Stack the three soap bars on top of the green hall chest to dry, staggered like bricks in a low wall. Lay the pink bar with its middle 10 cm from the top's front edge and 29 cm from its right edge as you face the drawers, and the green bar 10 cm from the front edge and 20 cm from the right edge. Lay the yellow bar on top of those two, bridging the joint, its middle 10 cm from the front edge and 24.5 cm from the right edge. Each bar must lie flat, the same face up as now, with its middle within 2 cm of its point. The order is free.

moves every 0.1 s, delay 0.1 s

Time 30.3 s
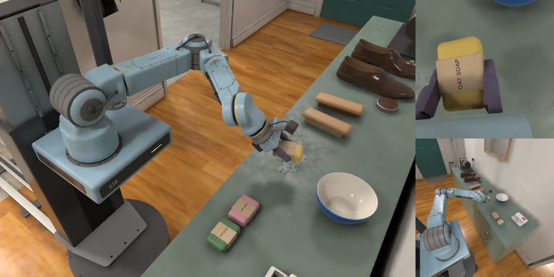C543 R554664404572566478471500404051e491631493

R485498479500482500500e525475463
R484499478501482501500e525473459
R484499478501482501500
R484500478501482500500
R483500478501481500500
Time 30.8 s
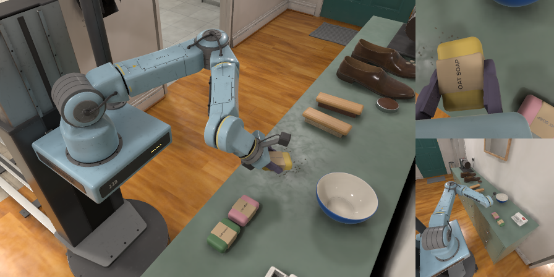C543 R546664393575566503504499400051e503619474

R483500477501481501500e515466444
R483499478501482501500
R483500479501482500500
R482499478500481500500
R483499478500482501500
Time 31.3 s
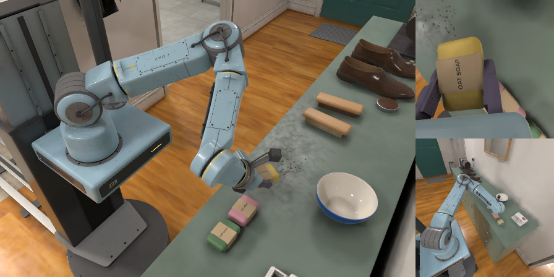C543 R537663381570566528538500407051e509600444

R482499478500482501500
R482500479501482501500e493483450
R483501479501482501500
R483503479500482500500
R483509480500483500500
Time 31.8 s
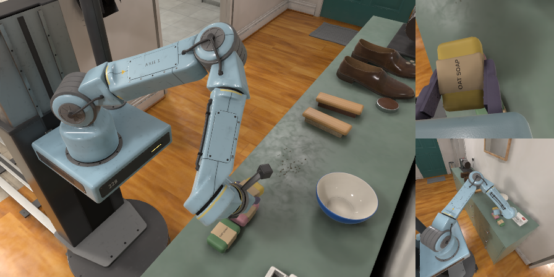C543 R527664370555566550567500426051e506589416

R485516482500485500500
R491522488500491500500
R495523494
R498519499500500501500
R500513500e505513500
